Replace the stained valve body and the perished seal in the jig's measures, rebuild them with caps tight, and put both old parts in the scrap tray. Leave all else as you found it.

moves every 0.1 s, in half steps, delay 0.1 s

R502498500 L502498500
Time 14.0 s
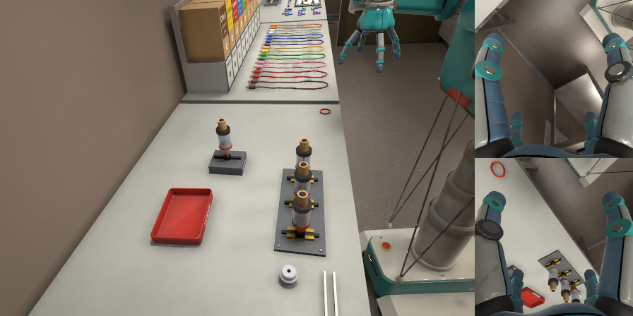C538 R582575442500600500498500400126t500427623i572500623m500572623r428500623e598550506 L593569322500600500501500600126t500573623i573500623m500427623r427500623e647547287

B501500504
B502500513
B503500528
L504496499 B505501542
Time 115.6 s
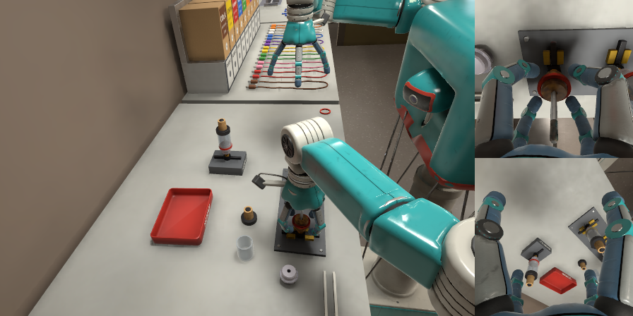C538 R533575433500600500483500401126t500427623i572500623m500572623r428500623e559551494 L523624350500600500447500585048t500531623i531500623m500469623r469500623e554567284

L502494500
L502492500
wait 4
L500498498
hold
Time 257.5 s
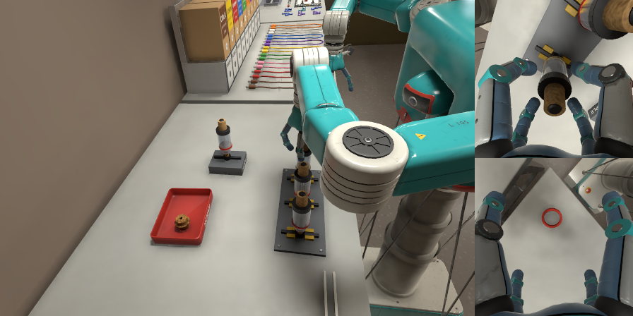C538 R569615483500600500480500402126t500427623i572500623m500572623r428500623e605558546 L532610394501600500454500411056t500534623i535500623m500465623r466500623e534562322

L502496500500558500500
L502498498502570500500
L502498498502584500500
L502496498500598500500
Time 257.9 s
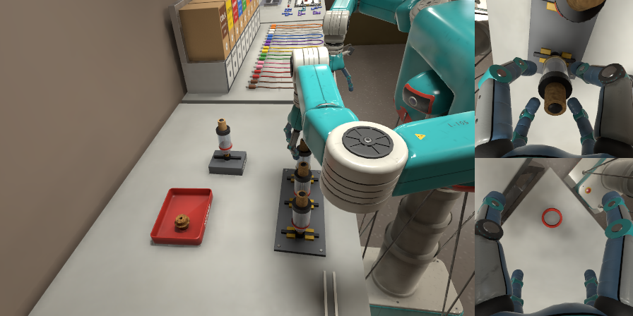C538 R569615483500600500480500402126t500427623i572500623m500572623r428500623e605558546 L532610394500600500419500441056t500534623i535500623m500465623r466500623e534563322

L500496500500606502500
L500496500500608500500
L502496500500608500500
L502498500500608500500
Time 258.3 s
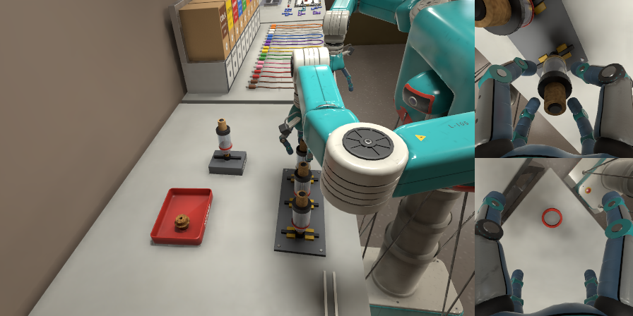C538 R569615483500600500480500402126t500427623i572500623m500572623r428500623e605558546 L532610394500600500401500515056t500534623i535500623m500465623r466500623e534563322

L502498500500608500500
L502498500500608500500
L502496500500610500500
L502496500500610500500
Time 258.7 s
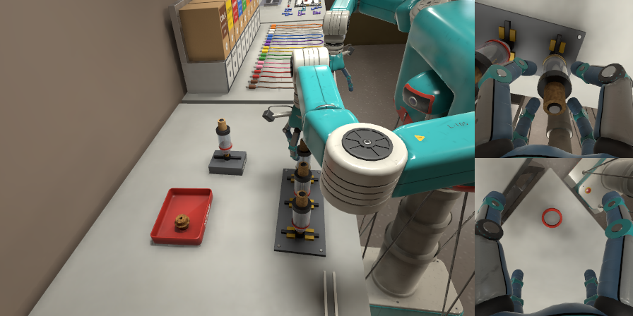C538 R569615483500600500480500402126t500427623i572500623m500572623r428500623e605558546 L532610394500600500442500582056t500534623i535500623m500465623r466500623e534563322

L500496500502608500500
L500496500502608500500
L500496498500608500500
L502496498500610500500
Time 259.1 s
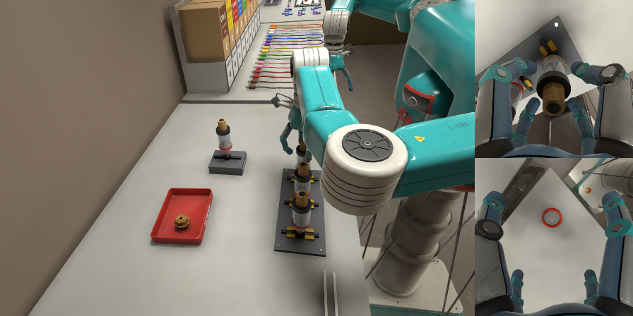C538 R569615483500600500480500402126t500427623i572500623m500572623r428500623e605558546 L532610394500600500519500598056t500534623i535500623m500465623r466500623e534563322

L502496498500610500500
L502496500500608500500
L502496500500608500500
L502496500500608500500
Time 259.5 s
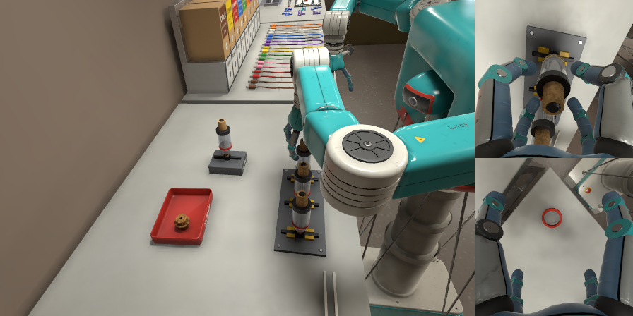C538 R569615483500600500480500402126t500427623i572500623m500572623r428500623e605558546 L532610394500600500584500554056t500534623i535500623m500465623r466500623e534564322

L502496500500608500500
L502498500500608500500
L502498500500610500500
L502498500500610500500
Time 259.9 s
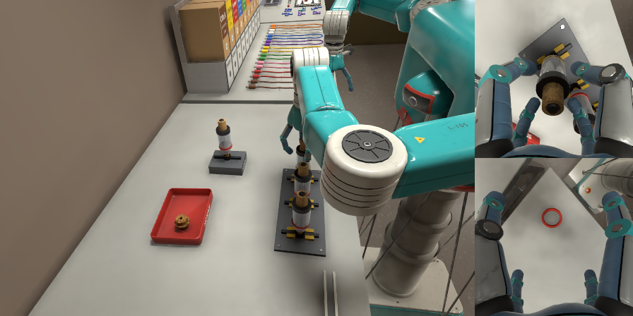C538 R569615483500600500480500402126t500427623i572500623m500572623r428500623e605558546 L532610394500600500597500477056t500534623i535500623m500465623r466500623e534564322

L502496500500602500500
L502496498500592500500
L500494498500578500500
L500494498500564500500
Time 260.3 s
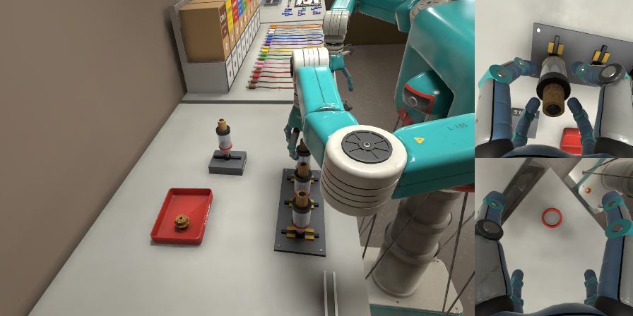C538 R569615483500600500480500402126t500427623i572500623m500572623r428500623e605558546 L532610394500600500557500418056t500534623i535500623m500465623r466500623e534564322

L502496500500550500500
L502496500500538500500
L502496500500524500500
L502496500500510500500
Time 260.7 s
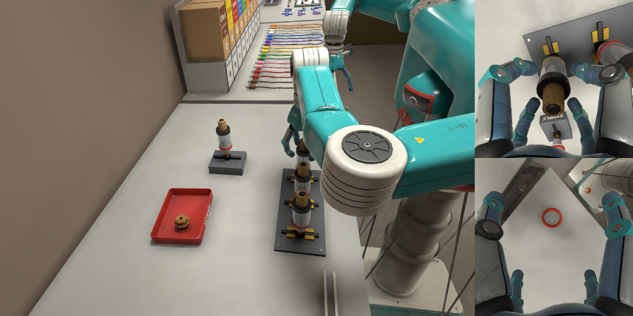C538 R569615483500600500480500402126t500427623i572500623m500572623r428500623e605558546 L532610394500600500526500403056t500534623i535500623m500465623r466500623e534564322

hold
hold
Lt500492500i492500500m500509500r508500500
Lt500489500i488500500m500513500r512500500
Lt500489500i488500500m500513500r512500500
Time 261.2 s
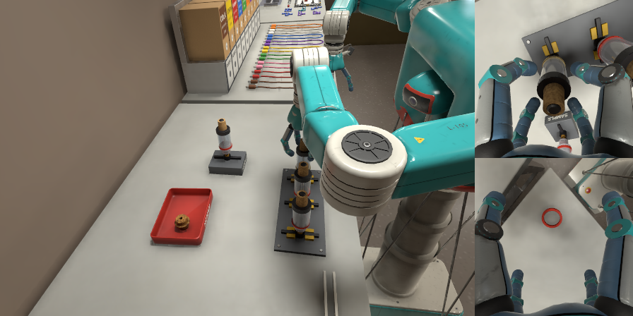C538 R569615483500600500480500402126t500427623i572500623m500572623r428500623e605558546 L532610394501600500524500403048t500530623i531500623m500469624r469500623e534564322

Lt500497499i495500498m500506498r505500498
Lt500488494i481500491m500520490r519500491
Lt500479488i470500482m500532480r531500482
Lt500477487i468500480m500533479r533500480
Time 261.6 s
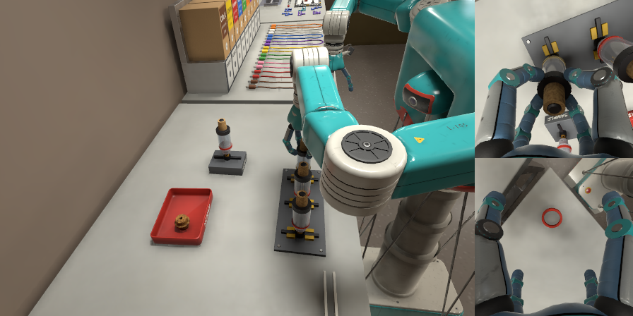C538 R569615483500600500480500402126t500427623i572500623m500572623r428500623e605558546 L532610394501600500524500403032t500523622i522500622m500477622r477500622e534564322

Li469500481
Lt500478488
hold
hold
L502496498500490500500
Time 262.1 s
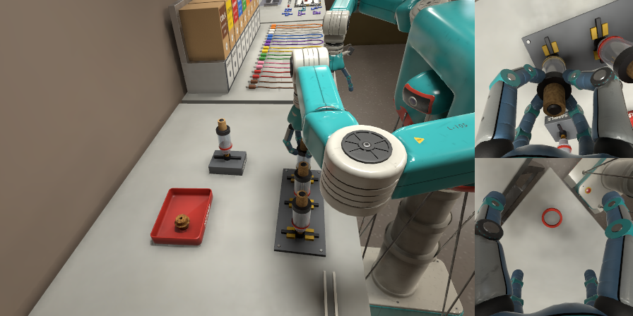C538 R569615483500600500480500402126t500427623i572500623m500572623r428500623e605558546 L532610394500600500524500403032t500523621i522500622m500477622r477500622e534564322

L502496498500476500500
L502496500500462500500
L500496502500450500500
L500496500500436500500
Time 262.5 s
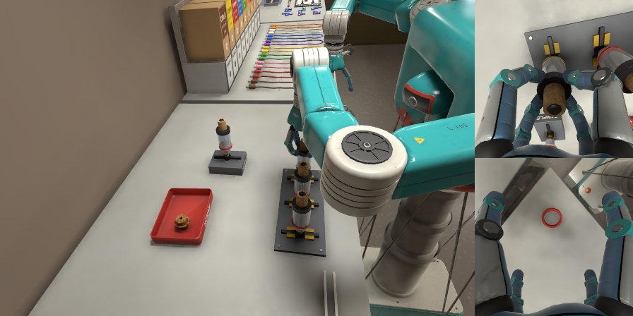C538 R569615483500600500480500402126t500427623i572500623m500572623r428500623e605558546 L532610394501600500549500413032t500523621i522500622m500477622r477500622e534564322

L502496500500422500500
L502496498500408500500
L502496500500398500500
L502496500500392500500
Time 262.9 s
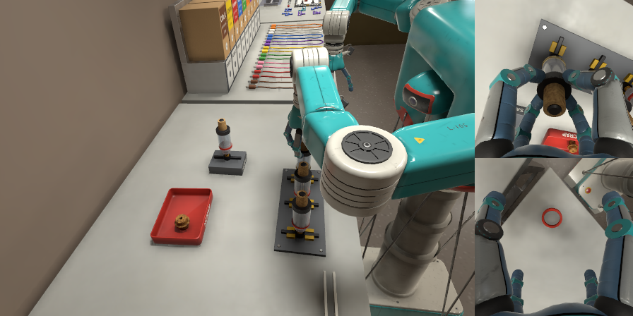C538 R569615483500600500480500402126t500427623i572500623m500572623r428500623e605558546 L532610394500600500592500461032t500523621i522500622m500477622r477500622e534564322

L502496500500392500500
L502496498500392500500
L502496498500390500500
L502496498500390500500
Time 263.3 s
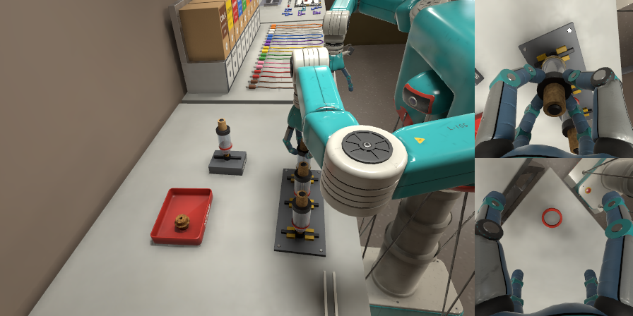C538 R569615483500600500480500402126t500427623i572500623m500572623r428500623e605558546 L532610394500600501592500539032t500523621i522500622m500477622r477500622e535564322

L502496498500392500500
L502496500500392500500
L502496500500390500500
L502496500498390500500
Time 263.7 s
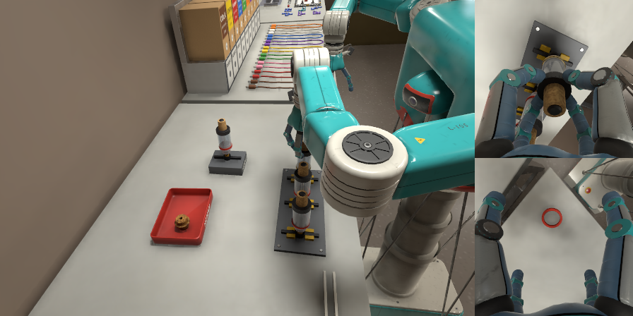C538 R569615483500600500480500402126t500427623i572500623m500572623r428500623e605558546 L532610394500600501535500594032t500523621i522500622m500477622r477500622e535564322

L502496500498392500500
L502496500500392500500
L502496498500390500500
L502494498500390500500
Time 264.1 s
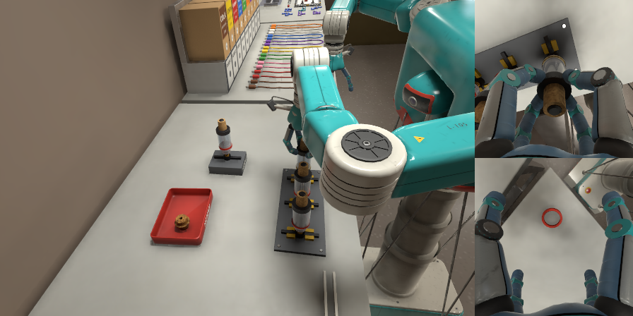C538 R569615483500600500480500402126t500427623i572500623m500572623r428500623e605558546 L532610394500600500457500590032t500523621i522500622m500477622r477500622e534564322

L502494500500392500500
L502496500500392500500
L502496500500390500500
L502496500500390500500
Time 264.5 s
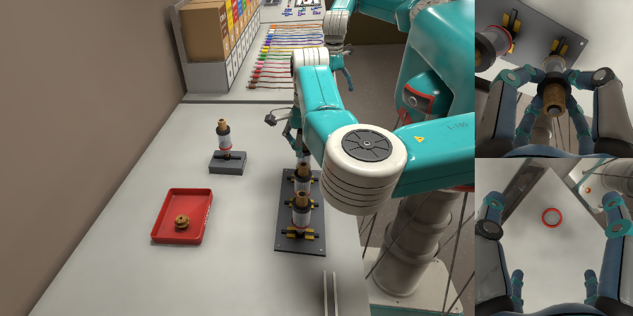C538 R569615483500600500480500402126t500427623i572500623m500572623r428500623e605558546 L532610394500600500405500531032t500523621i522500622m500477622r477500622e534563322

L502496500500392500500
L502496500500392500500
L502498500500392500500
L502498500500402500500
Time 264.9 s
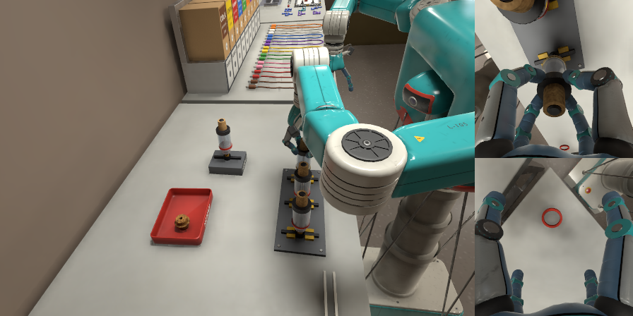C538 R569615483500600500480500402126t500427623i572500623m500572623r428500623e605558546 L532610394500600500412500453032t500523621i522500622m500477622r477500622e534563322

L502496500500414500500
L502496498500428500500
L502496498500442500500
L502496498500456500500
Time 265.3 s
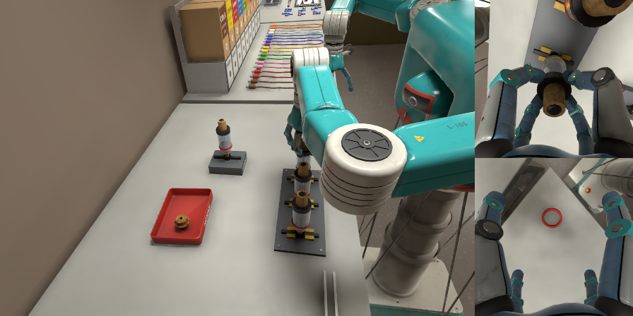C538 R569615483500600500480500402126t500427623i572500623m500572623r428500623e605558546 L532610394500600500449500414032t500523621i522500622m500477622r477500622e534563322

L502496498500470500500
L502496500500484500500
L502496500
hold
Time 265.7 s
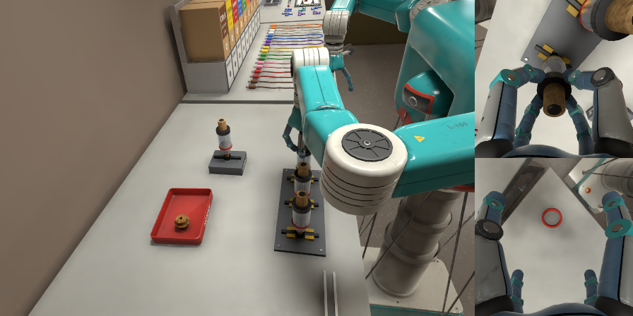C538 R569615483500600500480500402126t500427623i572500623m500572623r428500623e605558546 L532610394500600500462500408032t500523621i522500622m500477622r477500622e534563322

hold
Lt500488495i483500492m500518492r518500492
Lt500501500i499500500m500501500r501500500
Lt500501500i501500500m500499500r499500500
Lt500502500i502500500m500498500r498500500
Lt500503500i503500500m500497500r497500500
Lt500508500i509500500m500491500r493500500
Lt500508501i509500501r492500500
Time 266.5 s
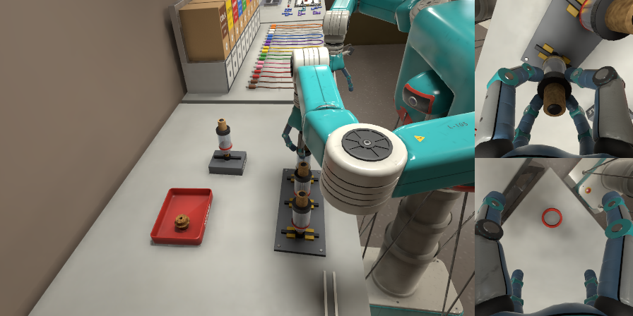C538 R569615483500600500480500402126t500427623i572500623m500572623r428500623e605558546 L532610394500600500462500408040t500527622i526500622m500474623r473500622e534563322

hold
Lm500497500r497500501
Li502500500
Lt500501500m500499500r499500500
